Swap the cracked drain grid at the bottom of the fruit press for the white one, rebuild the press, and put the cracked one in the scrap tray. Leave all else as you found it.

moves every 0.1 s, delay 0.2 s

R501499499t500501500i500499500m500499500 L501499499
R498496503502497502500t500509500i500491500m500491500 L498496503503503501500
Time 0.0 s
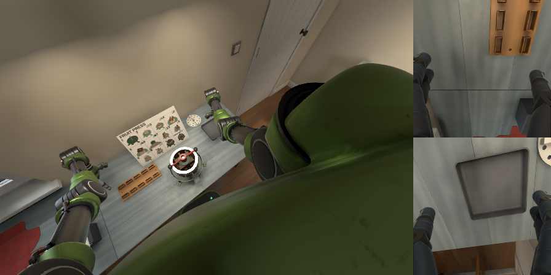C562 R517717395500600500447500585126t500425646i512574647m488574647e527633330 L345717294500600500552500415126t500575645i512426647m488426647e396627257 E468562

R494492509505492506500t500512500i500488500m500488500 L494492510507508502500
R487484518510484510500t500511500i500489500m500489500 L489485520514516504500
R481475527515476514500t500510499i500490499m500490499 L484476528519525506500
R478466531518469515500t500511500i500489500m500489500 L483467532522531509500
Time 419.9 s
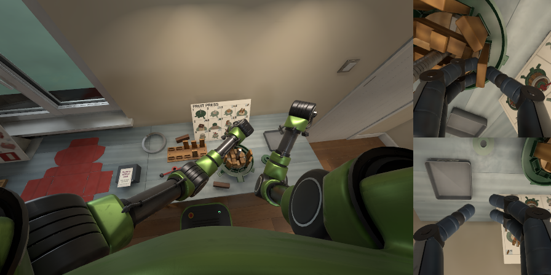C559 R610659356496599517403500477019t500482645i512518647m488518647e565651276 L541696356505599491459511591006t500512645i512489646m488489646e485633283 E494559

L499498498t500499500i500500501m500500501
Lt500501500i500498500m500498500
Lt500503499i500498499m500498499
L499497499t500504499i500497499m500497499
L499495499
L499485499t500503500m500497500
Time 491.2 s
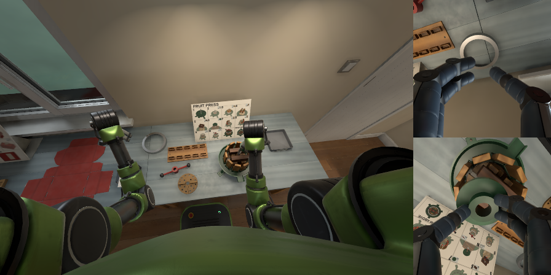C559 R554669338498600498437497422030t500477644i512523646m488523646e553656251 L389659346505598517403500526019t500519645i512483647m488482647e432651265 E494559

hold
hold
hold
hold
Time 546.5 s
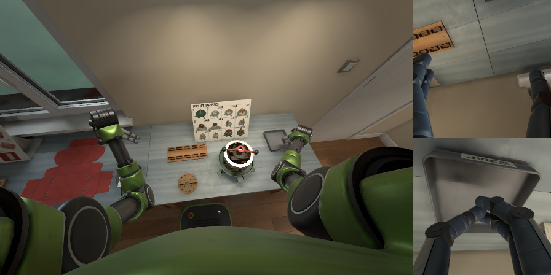C559 R641718373483596520408492461000t500497642i512500645m488500645e583642288 L388658346504599516403500525126t500575646i512426647m488426646e431651266 E494559

R492450493499500499500t500482502i500518501m500517501
R486439488498500499500t500477503i500523502m500523502
R478435480496499498500t500479503
R470437472494498497500t500488502i500514501m500514501
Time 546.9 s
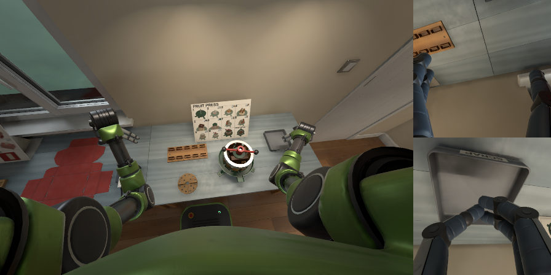C559 R640706371484597520408492462011t500485644i512512645m488512645e580645284 L388658346504599516403500525126t500575646i512426647m488426646e431651266 E494559

R462444464493498496500m500507500
R456452459492498495500m500504500
R451462453491498495500t500499500
R449471449490497495500
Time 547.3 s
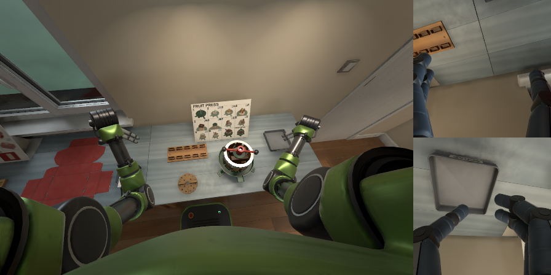C559 R630688362488598514408494460036t500473646i512526646m488526647e572649277 L388658346504599516403500525126t500575646i512426647m488426646e431651266 E494559

R447480446489497495500
R445487446489497494500
R444493445489496494500
R443497445490496494500
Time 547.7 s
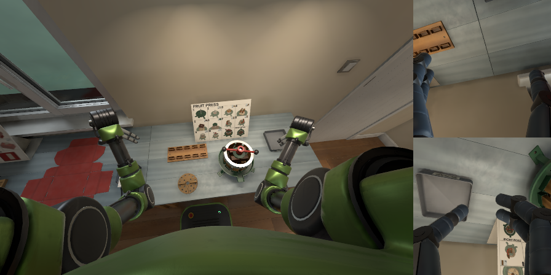C559 R614680347494600504409496458037t500473646i512526646m488526647e562654266 L388658346504599516403500525126t500575646i512426647m488426646e431651266 E494559

R442498446490495494500
R441499448491494494500
R440499450492492494500
R438499453494490495500
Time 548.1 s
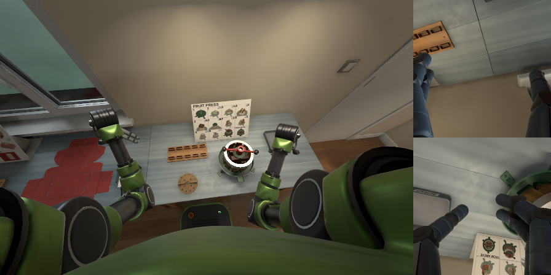C559 R596679330501600493411498454037t500472646i512526646m488526647e554656250 L388658346504599516403500525126t500575646i512426647m488426646e432651266 E494559

R436499456495488495500
R434498460496486496500
R432498465497484497500
R431497469498483497500
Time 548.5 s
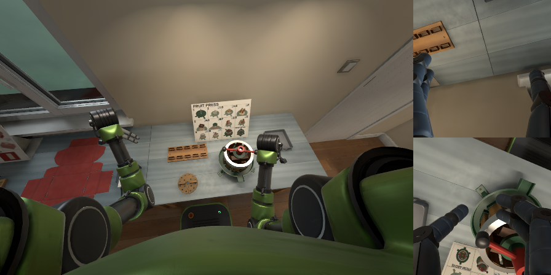C559 R576679317508599488417500444037t500472646i512526646m488526647e552654233 L389658346504599516403500525126t500575646i512426647m488426646e432651267 E494559

R429497473500481498500
R427498475501480499500
R425499479501478500500
R424500483502477501500
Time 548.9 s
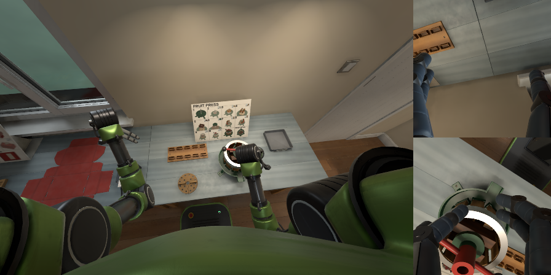C559 R554678309514599490429503429037t500472646i512526646m488526647e562652225 L389658346504599516403500525126t500575646i512426647m488426646e432651267 E494559

R424500487502475503500
R425501491503475504500
R426501493503474505500
R428502495503474505500
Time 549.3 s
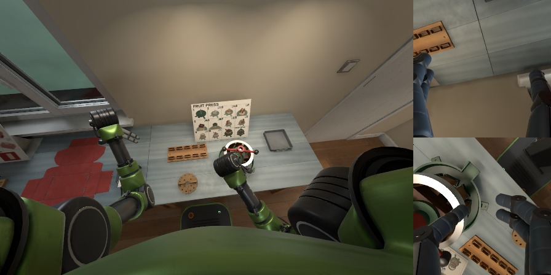C559 R531678305515599496449505414037t500472646i512526646m488526647e570653232 L388658346504599516403500525126t500575646i512426647m488426646e432651267 E494559

R429507495503474506500
R430513496503474506500
R430522496503474506500
R433530495502475506500
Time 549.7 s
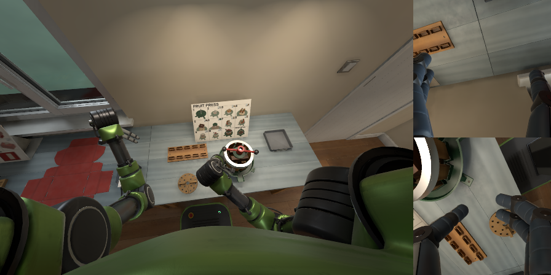C559 R509679304511599503474506404037t500472646i512526646m488526647e567654241 L389658346504599516403500525126t500575646i512426647m488426646e432651267 E494559

R437541495502477506500
R444551494501480505500
R454560494501483505500
R464566495501486504500
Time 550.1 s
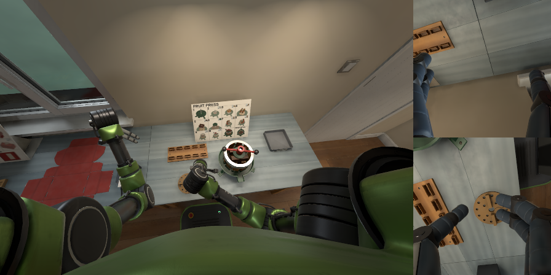C559 R490690303505600508498508400037t500472646i512526646m488526647e563655245 L389658346504599516403500525126t500575646i512426647m488426646e432651267 E494559

R474571497501490504500
R483572498500493503500
R491566499
R496555499
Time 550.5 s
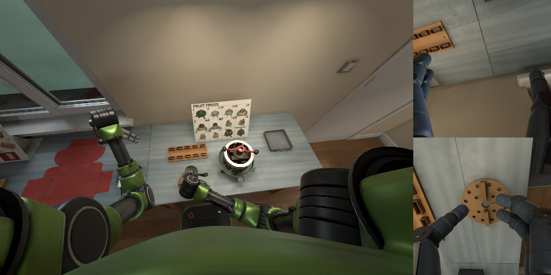C559 R480711302501600509511508401037t500472646i512526646m488526647e561656246 L389658346504599516403500525126t500575646i512426647m488426646e432651267 E494559

R499536500
hold
R501507499
hold
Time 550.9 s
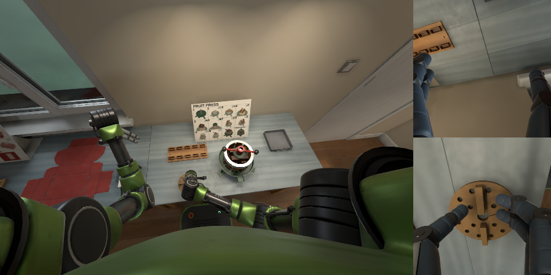C559 R478725302500600508512508401037t500472646i512526646m488526647e559656247 L389658346504599516403500525126t500575646i512426647m488426646e432651267 E494559

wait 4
R501500500
hold
hold
R501500499
hold
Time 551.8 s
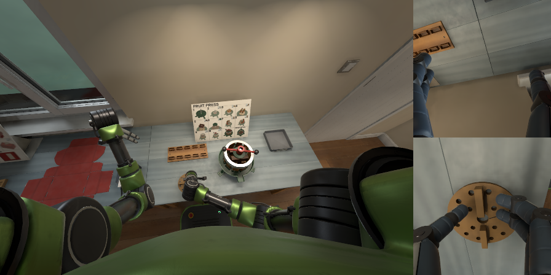C559 R479726302499600508512508401037t500472646i512526646m488526647e559656247 L389658346504599516403500525126t500575646i512426647m488426646e432651267 E494559

hold
R501503501
R501506502501500500500
R501509502
R502511500
R501510499
